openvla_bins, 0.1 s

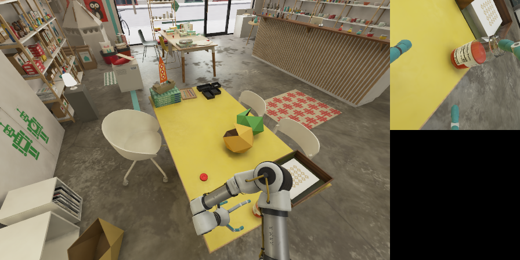R 243 445 864, 71 16 68, 66 19 -73, 157, tips 0 -85 200, 74 42 200, -73 42 200. Base. Head -7 43. Camera 1791, 0 -72 -69

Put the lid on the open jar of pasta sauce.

120 122 138 110 117 119 202 128 130 128 126 127 128 130 127 128 128 128 128 128 128
